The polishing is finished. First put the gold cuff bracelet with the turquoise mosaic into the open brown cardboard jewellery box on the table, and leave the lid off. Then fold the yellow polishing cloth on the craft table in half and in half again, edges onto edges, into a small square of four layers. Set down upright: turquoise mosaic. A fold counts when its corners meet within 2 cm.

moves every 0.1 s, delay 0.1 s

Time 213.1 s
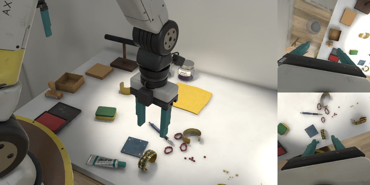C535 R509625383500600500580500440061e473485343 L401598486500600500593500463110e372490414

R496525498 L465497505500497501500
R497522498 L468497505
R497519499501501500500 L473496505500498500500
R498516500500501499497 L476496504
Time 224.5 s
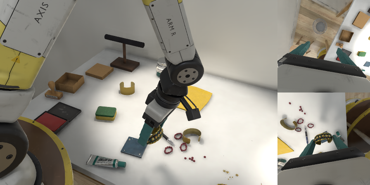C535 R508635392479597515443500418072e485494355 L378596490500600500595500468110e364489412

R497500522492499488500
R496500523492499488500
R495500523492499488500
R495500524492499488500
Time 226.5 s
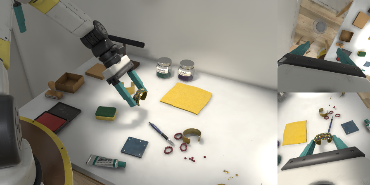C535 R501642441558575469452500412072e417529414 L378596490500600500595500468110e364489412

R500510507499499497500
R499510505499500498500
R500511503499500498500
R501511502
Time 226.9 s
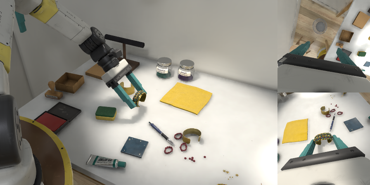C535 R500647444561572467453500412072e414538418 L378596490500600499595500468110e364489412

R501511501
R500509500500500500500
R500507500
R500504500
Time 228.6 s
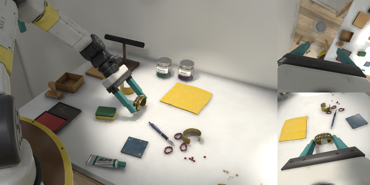C535 R501652445563570467453500412072e414544420 L378597490500600499595500468110e364489412

R500502499
R500503498
R500504498
R500504498
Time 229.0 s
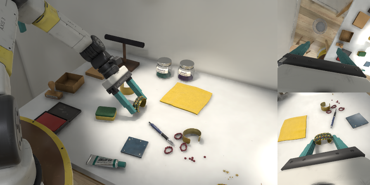C535 R501654445563570467453500412072e414546420 L378596490500600499595500468110e364489412

R500504499
R501503499
R501502498
R500501499
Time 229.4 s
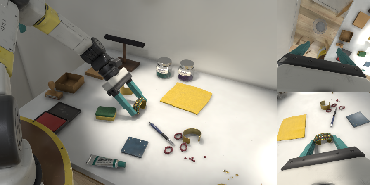C535 R501656445563570467453500412072e414547421 L378597490500600499595500468110e364489412

hold
R500500499
hold
hold
R500499499500500500514
R500499499500500500508
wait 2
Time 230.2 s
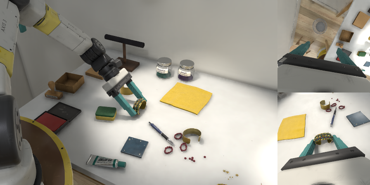C535 R501656445563570467453500412072e414547421 L378596490500600499595500468110e364489412

hold
hold
R501499499500500500514
hold
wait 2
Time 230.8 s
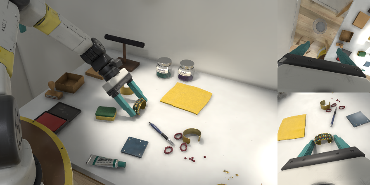C535 R501656445563570466453500412080e414547421 L378596490500600499595500468110e364489412

hold
hold
hold
hold
R500495498
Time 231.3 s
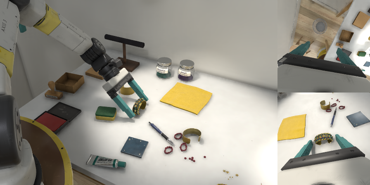C535 R501656445563570466453500412094e414547421 L378596490500600499595500468110e364489412

R499491498
R499488499501500501500
R499486499
R499484500
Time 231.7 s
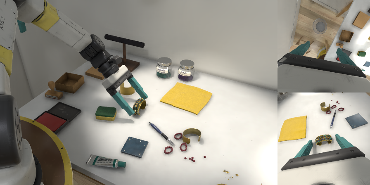C535 R500651445562571467453500412094e414543419 L378596490500600499595500468110e364489412

R499484500500500501500
R500485500
R500487499501499501500
R500488499502497503500
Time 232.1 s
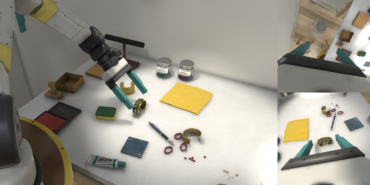C535 R500645445561572467453500412094e414539418 L378596490500600499595500468110e364489412

R501488500502494504500
R502489500502491505500
R502490500502488506500
R502491500503487506500
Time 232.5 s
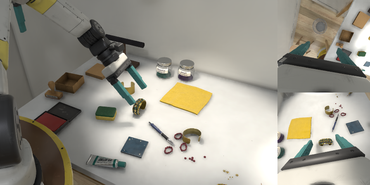C535 R500641446559577476463500407094e415530414 L378597490500600499595500468110e364489412

R501493500503486507500
R500496500502486507500
R501498500501486507503
R501498500501487507500
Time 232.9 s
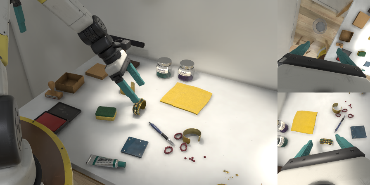C535 R500638446555583491484500401094e420519408 L378596490500600499595500468110e364489412

R501499500501487507497
R501500500500486507500
R500500500500486508500
R500499500500487508496
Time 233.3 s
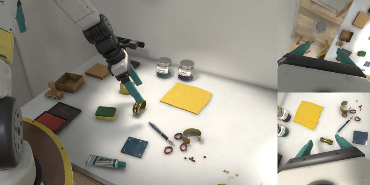C535 R501638447545589503508500400091e434509402 L378597490500600499595500468110e364489412

R500499499499487508495
R500500499499486508496
R500500499499486507495
R499499499498486507500
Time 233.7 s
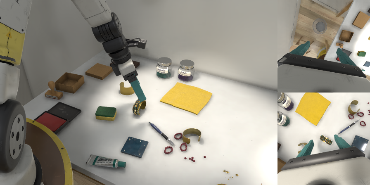C535 R501638447533594510529500404081e448504396 L378596490500600499595500468110e364489412

R499499499498486507496
R500500499498486507500
R499500498497486506496
R499499498497487506500
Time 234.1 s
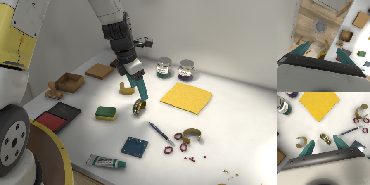C535 R500639447523597512547500412073e460503391 L378596490500600499595500468110e364489412

R500499498497487506497
R500499498497488505500
R499500498497488505497
R499501498497488504500
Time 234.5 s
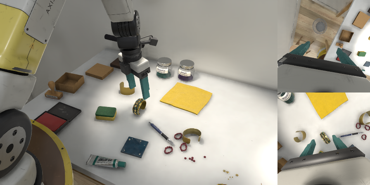C535 R500638446512599510565500424067e473504385 L378596490500600499595500468110e364489412

R500501498497489504497
R500502498497490504500e519509497
R500503498497491503497e517510499
R500504497497491502500e512509501
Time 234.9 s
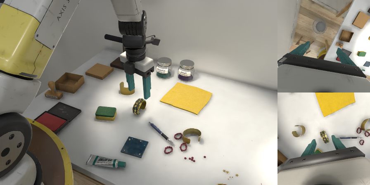C535 R500639446506600506576500435061e480507384 L378596490500600499595500468110e364489412

R500504497497491502500
R500503498498492502500
R499503498498493502496
R500503498498494502500
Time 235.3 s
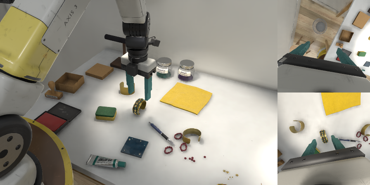C535 R500641445502600503583500444057e483509384 L378596490500600499595500468110e364489412

R500503498498495501500
R500502498499496501500
R499501499499497501500
R500500499499498500500
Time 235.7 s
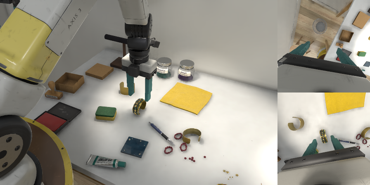C535 R500642445500600501587500451057e485511384 L378596490500600499595500468110e364489412

R500500499500499500503
hold
hold
hold
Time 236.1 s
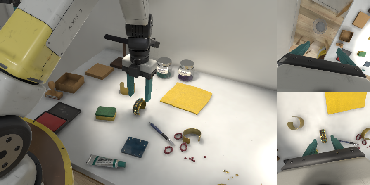C535 R500643445500600500588500452057e485511384 L378596490500600499595500468110e364489412

R499499499500500500503
R499499499500500500496
hold
hold
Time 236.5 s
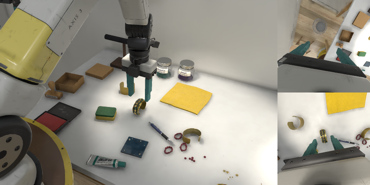C535 R500643445500600500588500452056e485511385 L378596490500600499595500468110e364489412

hold
R500502500
R500506499500500500496
R500509499
R500512499
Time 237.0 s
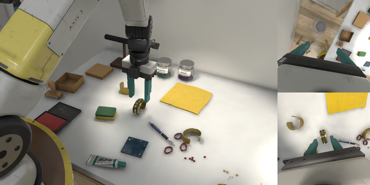C535 R500645445500600500588500452052e486512385 L378596490500600499595500468110e364489412

R500514499
R500514499500500500495
R500513499
R500512499
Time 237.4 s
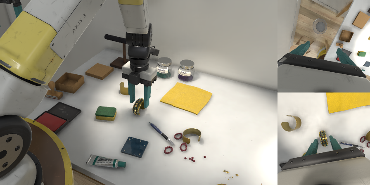C535 R500651445500600500588500452047e487516388 L378596490500600499595500468110e364489412

R500509499
R499506500
hold
R499501499501500499503
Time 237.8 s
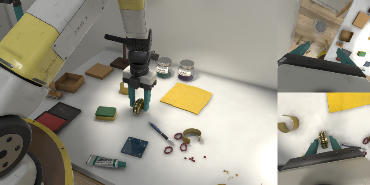C535 R500655445500600500588500452047e487518390 L378596490500600499595500468110e364489412

R500500499501500500495
R500499499500500500500
hold
hold
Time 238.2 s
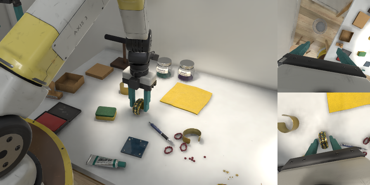C535 R500655445500600500588500452050e487518390 L378596490500600499595500468110e364489412

R500499499500500500495
R500499499500500500495
R499499500500500500495
R499500499500500500495
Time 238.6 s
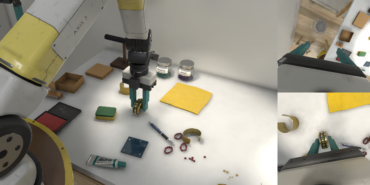C535 R500655445500600500588500452035e487518390 L378596490500600499595500468110e364489412

R500500499500500500495
R500499499500500500495
R500499499500500500495
R499499499501500500495
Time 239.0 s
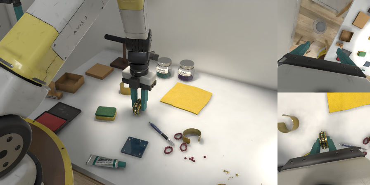C535 R500655445500600500588500452025e487518391 L378596490500600499595500468110e364489412

hold
R500500499500500500500
R500500499500500500495
hold
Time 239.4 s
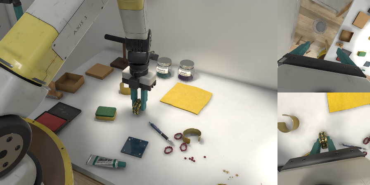C535 R500655445500600501588500452025e487518390 L378596490500600499595500468110e364489412

hold
R500495500
R500489500
R500485500
R499484500
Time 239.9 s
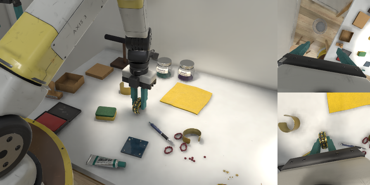C535 R500653445500600501588500452025e487517389 L378596490500600499595500468110e364489412

R497483501
R494482502500499500500
R491482503
R488482505
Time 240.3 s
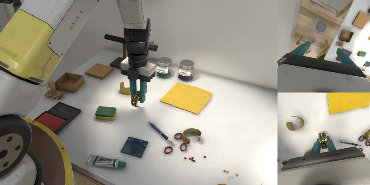C535 R499645446500600501588500452025e485513387 L378596490500600499595500468110e364489412

R482482509499499500500
R477483513
R473486516500498500500
R472490516
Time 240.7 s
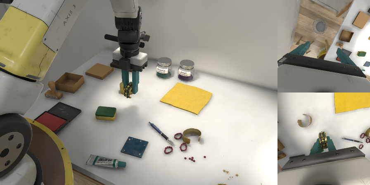C535 R490637451501600500589499454025e478509388 L378596490500600499595500468110e364489412

R472494516500498500500
R471497516500498500500
R470498516501498500500
R469499517501498500500
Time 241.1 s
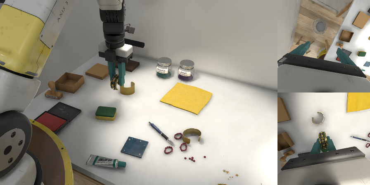C535 R478635458501600500590499456025e473509391 L378596490500600499595500468110e364489412

R468498517500498500500
R467498517500498500500
R466499517501498501500e488509514
R466499517500498501500e488510514
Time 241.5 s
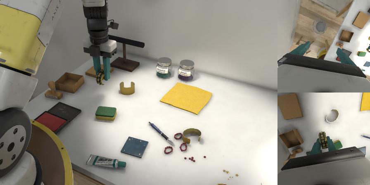C535 R464635466501600500591499459025e466511397 L378596490500600499595500468110e364489412

R468498518500498500500e485511515
R469499517501498500500
R471499517501498500500
R472500516500498500500
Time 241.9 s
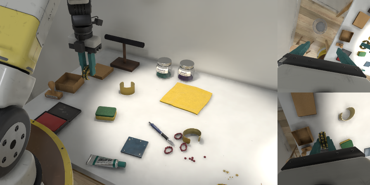C535 R449635474500600500592500462025e459514403 L378597490500600499595500468110e364489412

R473501515500498500500
R474502515501498500500
R475504514501498500500
R477506514
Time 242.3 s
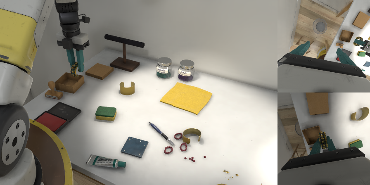C535 R437635481500600500594500465025e452519408 L378597490500600499595500468110e364489412

R481508511500499500500
R486508508
R491509505501499500500
R495510502
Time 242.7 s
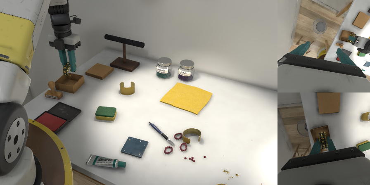C535 R428639487501600500594499466025e445526414 L378597490500600499595500468110e364489412

R497508501
R498507500
R499504499
hold
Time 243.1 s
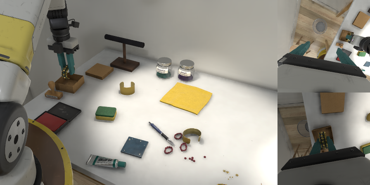C535 R426644488501600500594500467025e445528415 L378596490500600499595500468110e364489412

hold
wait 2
R500501498
R500503498
R501504498
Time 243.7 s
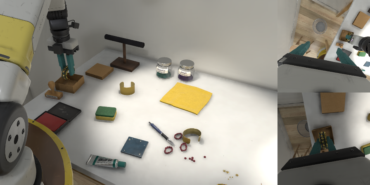C535 R426644488501600501594500467025e445528415 L378596490500600499595500468110e364489412

R501504498
R501505498
R500506498
R500507499
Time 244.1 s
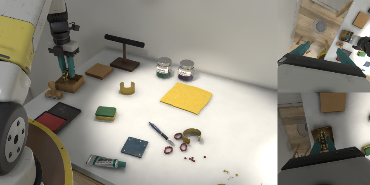C535 R426647487501600501594500467025e444529416 L378597490500600499595500468110e364489412

R499508499
R500507499
R500506498
R500506498
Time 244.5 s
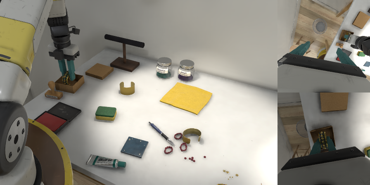C535 R426650487501600501594499467025e444531417 L378597490500600499595500468110e364489412

R500507499
R500506499
R500505499
R500503499
